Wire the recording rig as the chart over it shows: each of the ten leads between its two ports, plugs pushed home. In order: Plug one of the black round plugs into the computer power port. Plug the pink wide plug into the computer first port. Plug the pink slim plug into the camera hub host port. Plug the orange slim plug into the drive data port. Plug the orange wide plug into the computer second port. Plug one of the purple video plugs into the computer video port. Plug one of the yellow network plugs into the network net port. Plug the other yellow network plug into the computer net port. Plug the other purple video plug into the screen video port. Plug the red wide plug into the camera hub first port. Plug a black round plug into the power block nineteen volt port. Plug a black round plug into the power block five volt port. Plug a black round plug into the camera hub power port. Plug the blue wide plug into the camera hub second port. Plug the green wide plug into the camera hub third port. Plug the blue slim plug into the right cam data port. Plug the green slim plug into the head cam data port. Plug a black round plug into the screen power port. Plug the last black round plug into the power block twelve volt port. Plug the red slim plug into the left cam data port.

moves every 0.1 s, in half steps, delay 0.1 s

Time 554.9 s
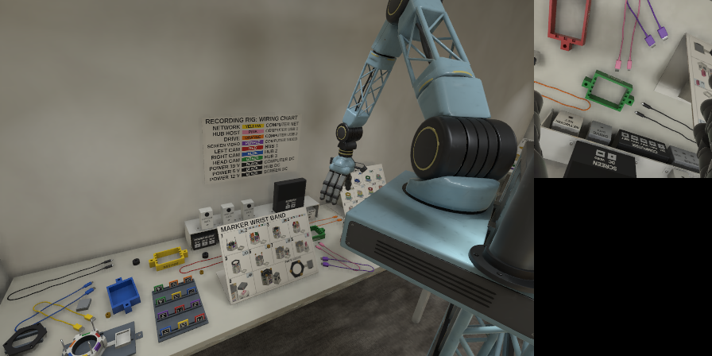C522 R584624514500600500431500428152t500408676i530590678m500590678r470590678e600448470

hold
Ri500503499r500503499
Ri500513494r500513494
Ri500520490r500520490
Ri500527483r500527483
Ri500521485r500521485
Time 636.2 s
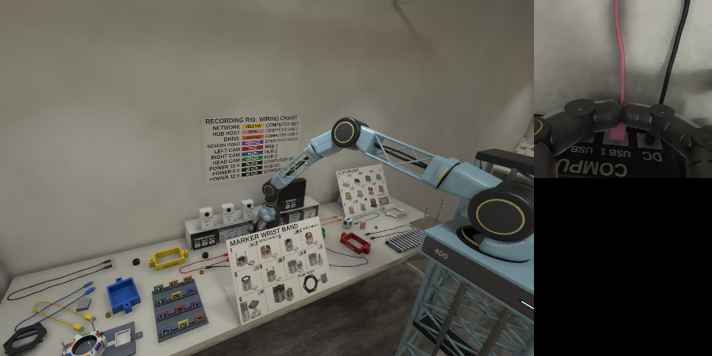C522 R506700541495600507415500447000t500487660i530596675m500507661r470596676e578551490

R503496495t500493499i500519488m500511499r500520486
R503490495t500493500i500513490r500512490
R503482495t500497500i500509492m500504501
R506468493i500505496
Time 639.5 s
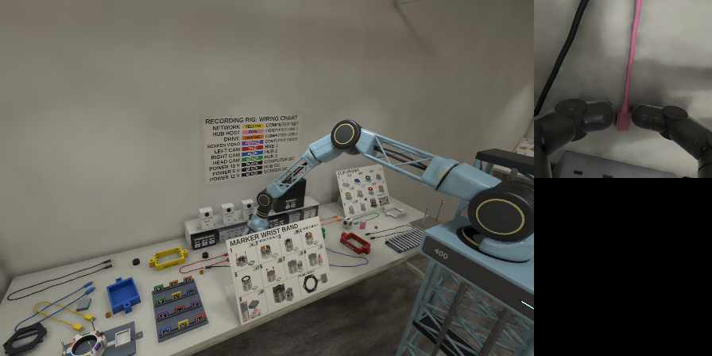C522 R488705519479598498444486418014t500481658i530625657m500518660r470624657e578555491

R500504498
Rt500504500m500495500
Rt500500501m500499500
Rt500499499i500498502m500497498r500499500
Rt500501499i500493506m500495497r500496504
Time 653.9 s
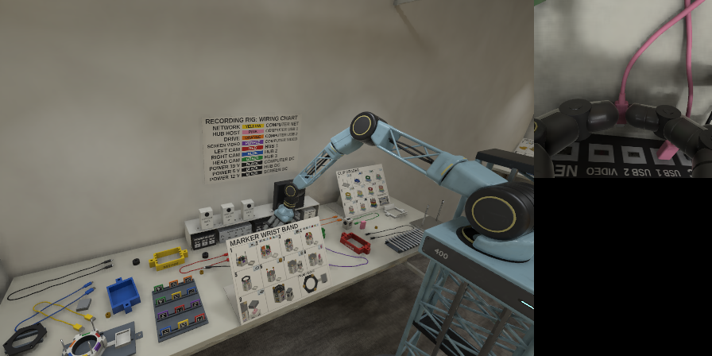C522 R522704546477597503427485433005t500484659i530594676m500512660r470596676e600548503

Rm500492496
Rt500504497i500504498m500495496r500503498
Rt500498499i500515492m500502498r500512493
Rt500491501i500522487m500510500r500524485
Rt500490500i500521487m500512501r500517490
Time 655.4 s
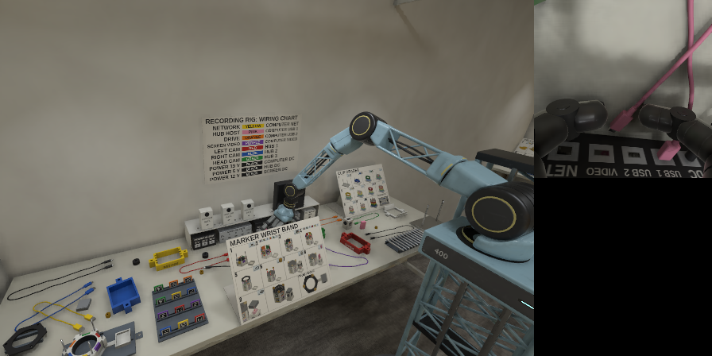C522 R522704546478598503427486433027t500474658i530624657m500524661r470625657e599548503

R501458496501500496500
R500446498t500503500m500499500
R501438496500500500500t500506500m500496500
R506434491m500494500
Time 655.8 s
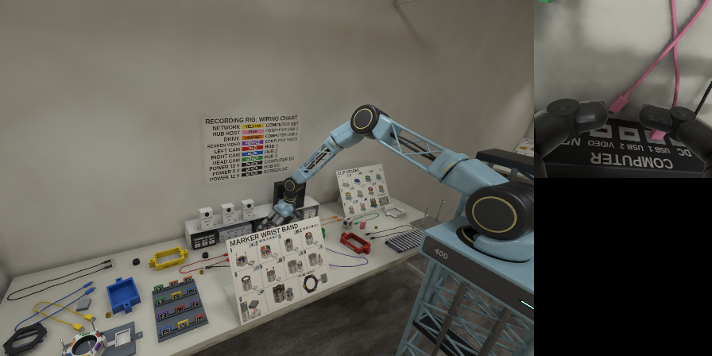C522 R522694545480598504426488433026t500475658i530624657m500524661r470625657e599541501

R510428490498498502500t500504500m500494500
R509424488t500500499i500499501m500498498r500499501
R508444491498498502500t500502498i500494505m500495497r500495505
R503474495t500501500i500501500m500499500r500499500
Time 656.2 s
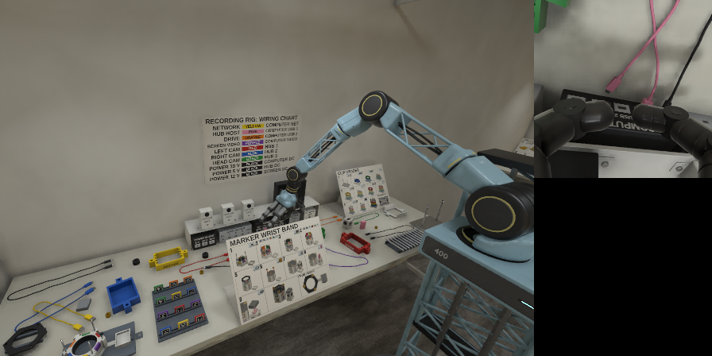C522 R524679543479598503427486433016t500479658i530624658m500518659r470625657e604528498

Rt500499500i500501499m500498500
Rt500502499i500497502m500496499r500499500
Rt500500501i500502499m500501501r500505496
R491526502500514500500r500508492
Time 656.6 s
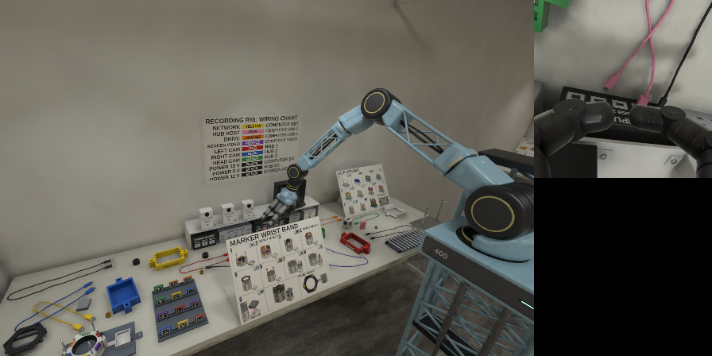C522 R524678543479598502428486432011t500480657i530621660m500515659r470618663e605526498

R478570506500536500500t500500501r500508493
R474594505498542498500
R483590504500532498500
R495568503502518500500r500501499
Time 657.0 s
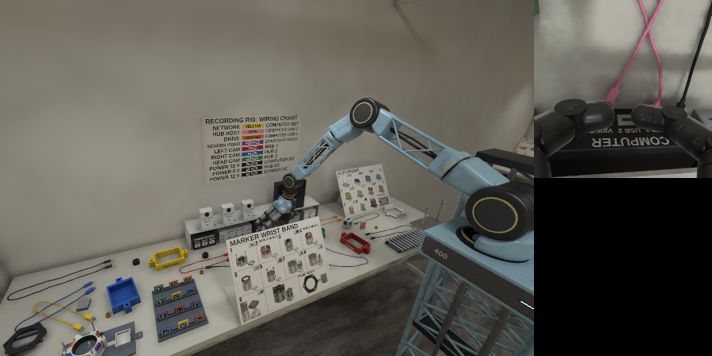C522 R520692544481598506414486451014t500480658i530625657m500517660r470624657e596534497

R500550500
R500536502
R500528500r500501499
R500520500
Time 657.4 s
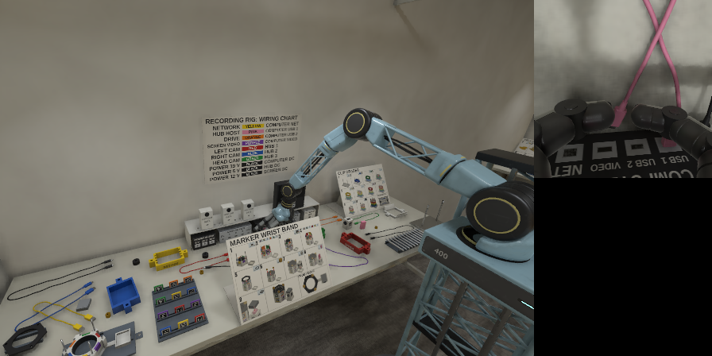C522 R520703545480598507412486455014t500480658i530625657m500517660r470623658e591543497

R500516498
R500510500t500504500m500496500
R500504500t500505500m500495500
Rm500495500
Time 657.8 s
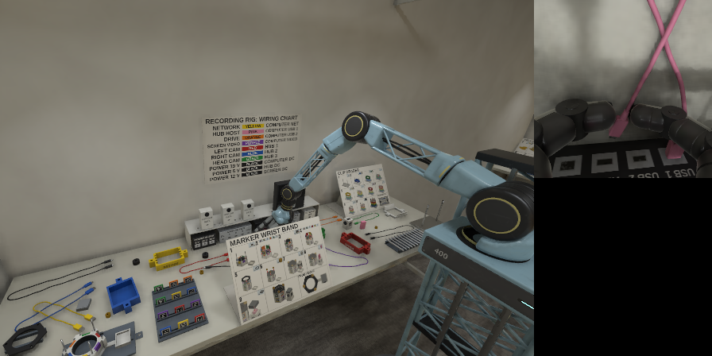C522 R520705545480598508412486455010t500482658i530625657m500516660r470623658e590546497

Rt500504500m500495500
Rt500503500m500495500
Rt500504500m500495500
Rt500501500m500495500
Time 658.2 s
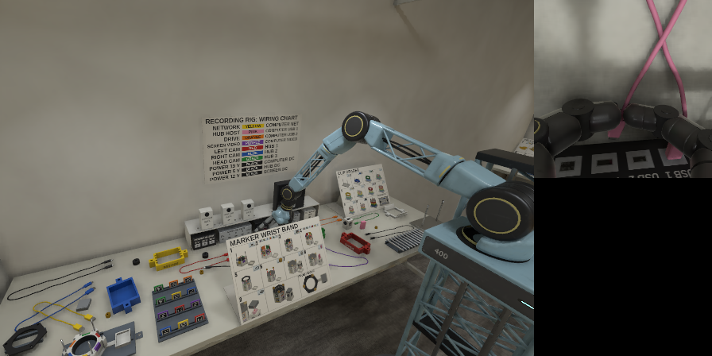C522 R520706545480598508412486455000t500486658i530625657m500510660r470623658e590546497

Rm500499499
Rt500502498i500497503m500495497r500499500
Rt500504498i500493506m500494496r500495504
Ri500493506r500493505
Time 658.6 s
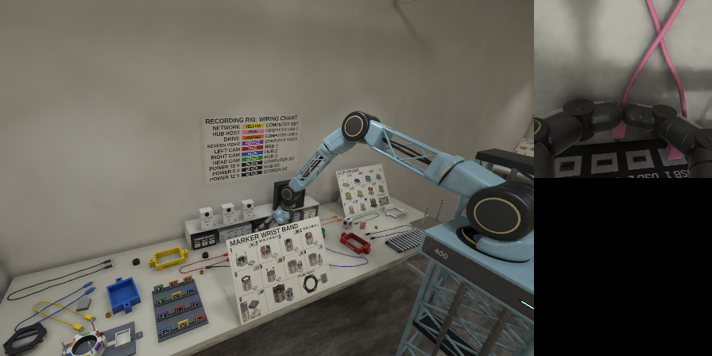C522 R520706544480598508412486455000t500487658i530624657m500509661r470622659e590546497

R500498500i500492506r500495504
Ri500492506r500498502
R500498500i500492506
R500492500t500503498i500492505
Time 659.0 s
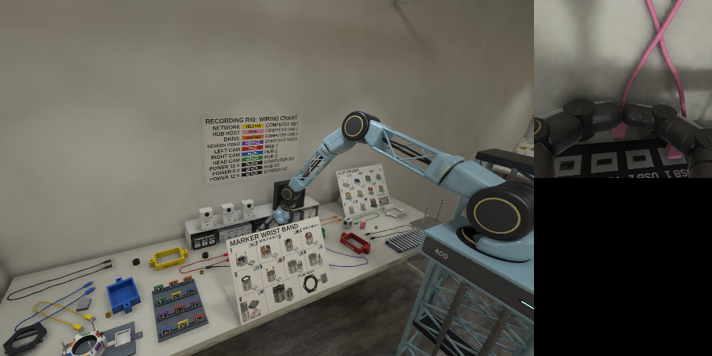C522 R520705545480598508412486455000t500487658i530613666m500509661r470612668e590546497

R500484500t500502499i500497502m500496498r500502499
R500474500r500502498
R500468498i500500499r500502498
R500464498i500501499r500503497
